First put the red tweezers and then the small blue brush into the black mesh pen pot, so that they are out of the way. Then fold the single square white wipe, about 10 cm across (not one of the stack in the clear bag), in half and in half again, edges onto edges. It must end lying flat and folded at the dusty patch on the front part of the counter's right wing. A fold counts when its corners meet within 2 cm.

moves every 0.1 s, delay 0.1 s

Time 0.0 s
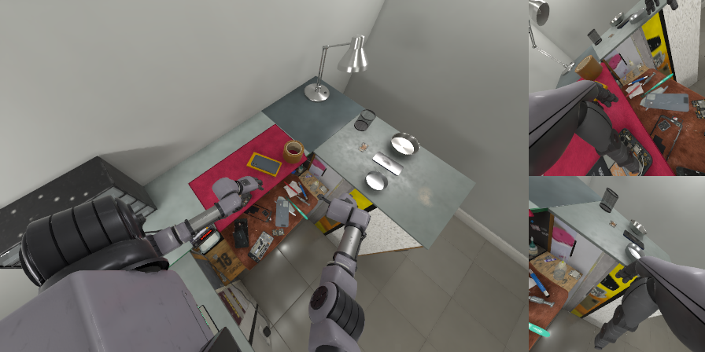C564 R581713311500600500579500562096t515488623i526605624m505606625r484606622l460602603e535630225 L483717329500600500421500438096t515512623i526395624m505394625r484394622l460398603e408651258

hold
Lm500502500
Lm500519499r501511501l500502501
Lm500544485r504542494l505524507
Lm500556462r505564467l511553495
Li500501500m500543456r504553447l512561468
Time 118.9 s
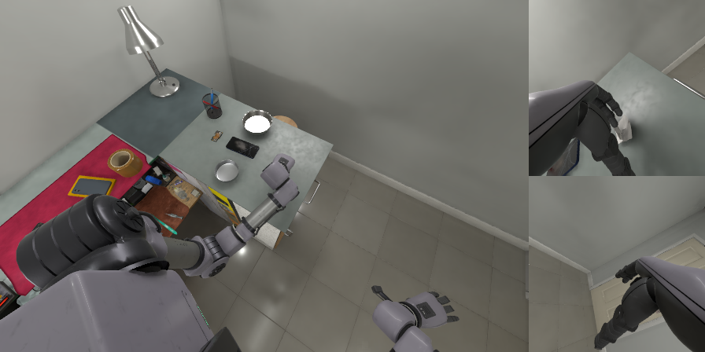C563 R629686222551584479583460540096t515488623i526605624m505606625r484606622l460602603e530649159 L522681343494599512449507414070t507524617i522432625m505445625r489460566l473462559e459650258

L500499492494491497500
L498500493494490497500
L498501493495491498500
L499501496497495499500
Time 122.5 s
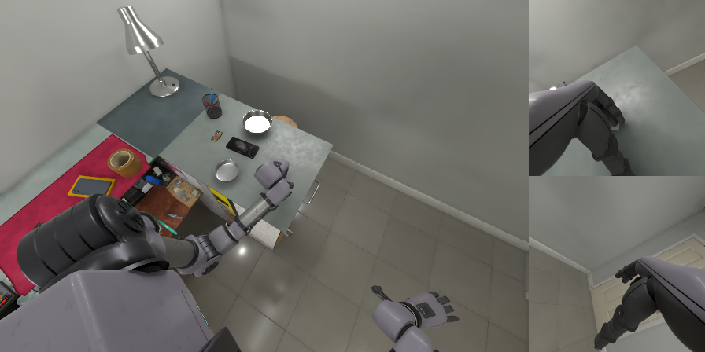C563 R629686222551584479583460540096t515488623i526605624m505606625r484606622l460602603e530649159 L520686341509600497463500407065t507525617i521448624m505443626r489460566l473462559e453651260

L500502498t508486506i501490501m500495499
L500497498t508483507
L501490499500501500500t507481507m500493500
L502487501501505500500t502485503
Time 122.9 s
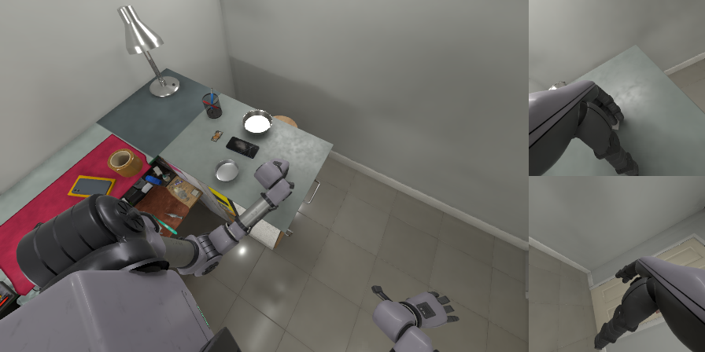C563 R629686222551583478583460540096t515488623i526605624m505606625r484606622l460602603e530649159 L520685340509600496463500407058t514512623i522440625m505440625r489460566l473462559e453651260

L502491502502510501500t500487501
L502495502503516502500t500488500
L503495503504522502500t500489500
L503495504504525502500t500489500
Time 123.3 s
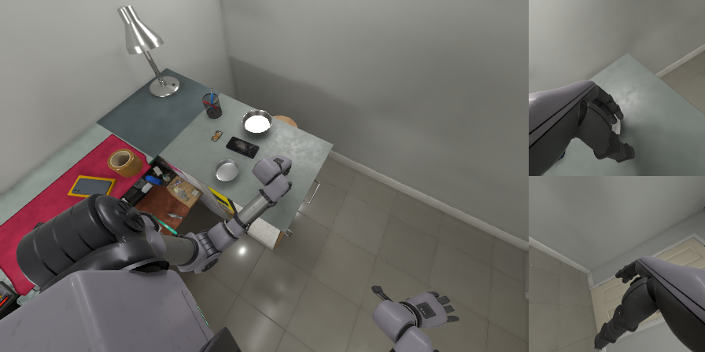C563 R629686222551584479583460540096t515488623i526605624m505606625r484606622l460602603e530649159 L521682341506600498447502415043t515496624i522438625m505438625r489460566l473462559e453651262

L502495504505525503500t500489500
L502496503505525503500t500489500
L503496503504524502500t500489500
L503496503503520501500t500488500
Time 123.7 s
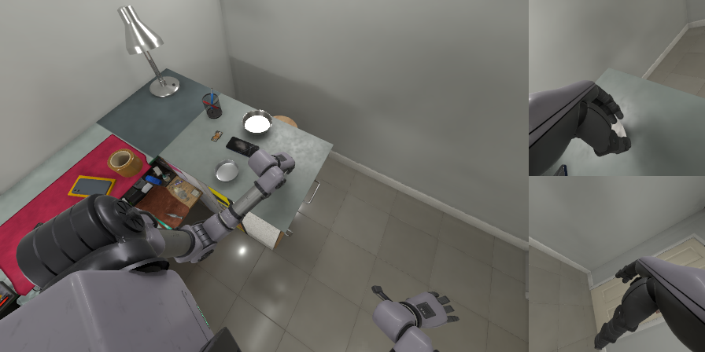C563 R629686222551583479583460540096t515488623i526605624m505606625r484606622l460602603e530649159 L522680343502600504419504441030t515483625i522438625m505438625r489460566l473462559e449651268

L502497503502513501500t500488500
L501499501501507501500t500495499i500502500m500502499
Lt501484495i499508497m500508496r500500498l500500498
Lt500498500i500499500m500499500r500500501l500501500
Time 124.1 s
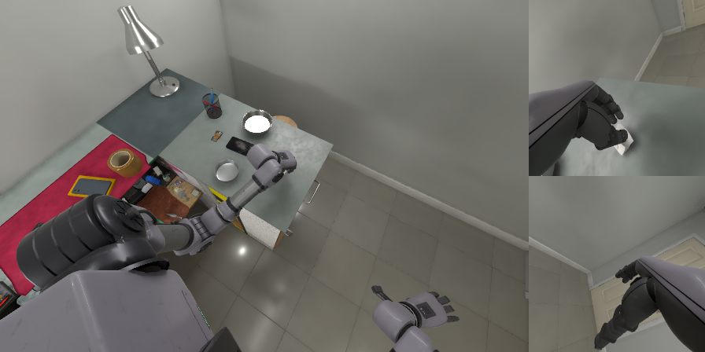C563 R629686222551583479583460540096t515488623i526605624m505606625r484606622l460602603e530649159 L523679344502600507410504456017t515471624i522439625m505439625r489460566l473462559e447651274

Lt500495500i500501500m500501500r500499500l500501500
Lt500507502i500496502m500496502r500500501l500500501
L496502499501497499500t500501501
L493504499502495499500
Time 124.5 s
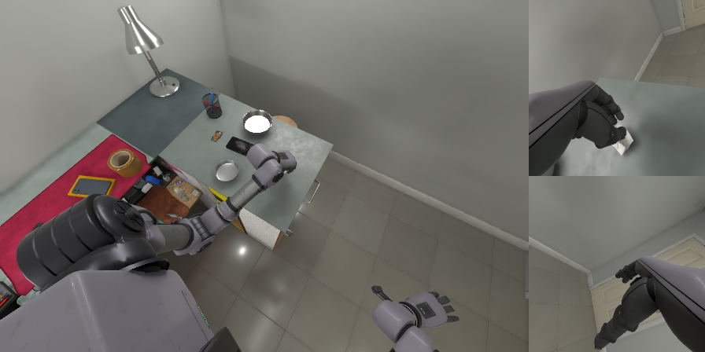C563 R629686222551583479583460540096t515488623i526605624m505606625r484606622l460602603e530649159 L523679344502600507411505456013t515468624i522440625m505440625r489460566l473463559e447651274

L494504499501496500500i500499500
hold
hold
hold
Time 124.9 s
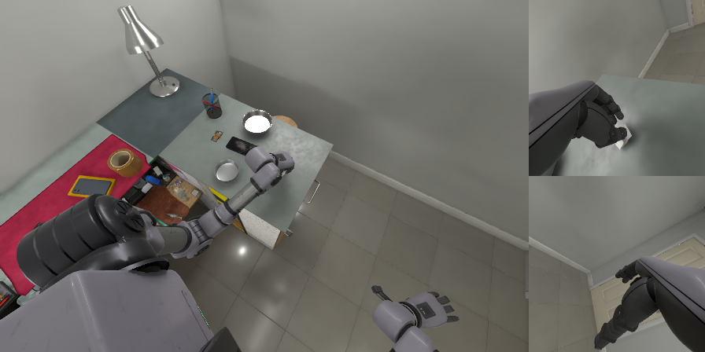C563 R629686222551583479583460540096t515488623i526605624m505606625r484606622l460602603e530649159 L521680344502600508413506452014t515468624i522439625m505439625r489460566l473462559e445651272

L500500499
hold
L500501500
L500505502497500501500
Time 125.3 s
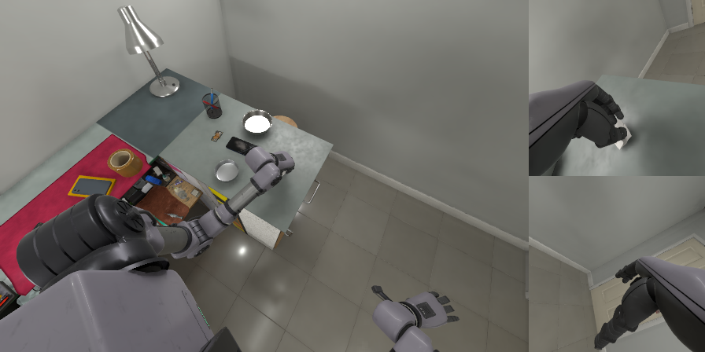C563 R629686222551583479583460540096t515488623i526605624m505606625r484606622l460602603e530649159 L521680343502600508413506452014t515468624i522438625m505439625r489460566l473462559e445651271

L500510503494500501500
L501511503494500501500
L501510501
L500509500499500500500
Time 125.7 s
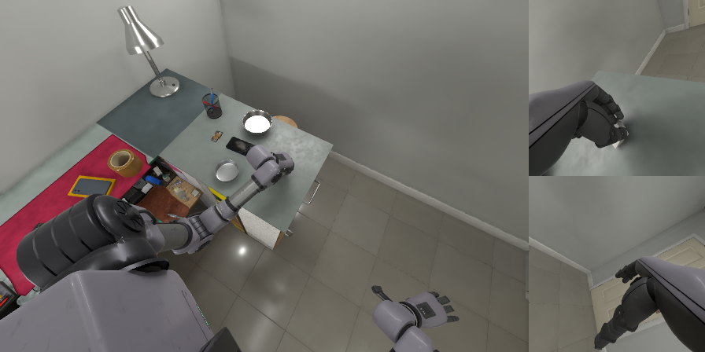C563 R629686222551584479583460540096t515488623i526605624m505606625r484606622l460602603e530649159 L521684344500600501413501451014t515468624i522438625m505439625r489460566l473462559e445651275

L499509499
L499505500
hold
hold
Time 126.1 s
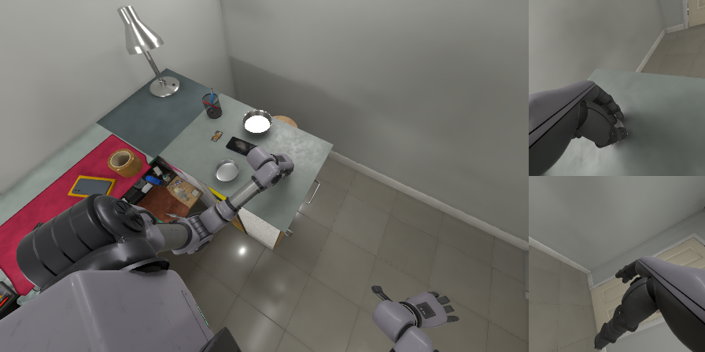C563 R629686222551583479583460540096t515488623i526605624m505606625r484606622l460602603e530649159 L521686344500600501413501451014t515468624i522438625m505439625r489460566l473462559e445651275

L500501501496500500500
L500502501493500499500
hold
L500501500498499500500m500498501
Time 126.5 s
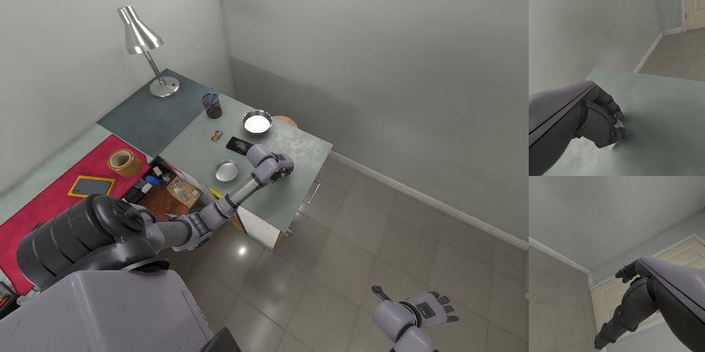C563 R629686222551584479583460540096t515488623i526605624m505606625r484606622l460602603e530649159 L521686344501600495413499451013t515468624i522438625m505440624r489460566l473462559e445650277

hold
hold
L499502499500500499500m500497502
L499502499501500499500
